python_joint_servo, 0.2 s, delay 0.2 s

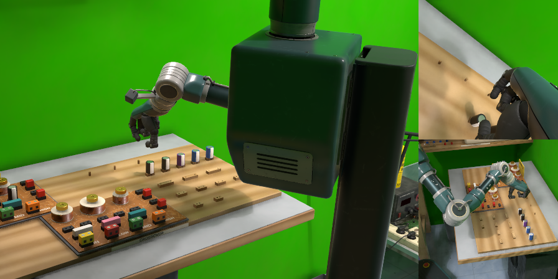R joints 4 52 -1 106 27 -77 47, 502 -425 104, 0 0 -100, 84 -55 0, 22, tips 16 22 106, 17 73 108, 7 44 74, -10 40 66, -22 39 59. Torso joints 785. Base. Camera -150 931 705, 31 -88 -36, -94 -35 4
arm.servo_j([0.075, 0.915, -0.020, 1.850, 0.474, -1.345, 0.816])
arm.gripper.move(0.022)
arm.move_thumb(0.016, 0.022, 0.106)
arm.move_index(0.017, 0.073, 0.108)
arm.move_middle(0.007, 0.044, 0.074)
arm.move_ring(-0.010, 0.040, 0.066)
arm.move_little(-0.022, 0.039, 0.059)
torso.move(0.785)
base.move(0.000, 0.000, 0.000)

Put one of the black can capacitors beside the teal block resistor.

arm.servo_j([0.039, 0.944, 0.023, 1.824, 0.523, -1.297, 0.768])
arm.gripper.move(0.021)
arm.move_little(-0.021, 0.039, 0.059)
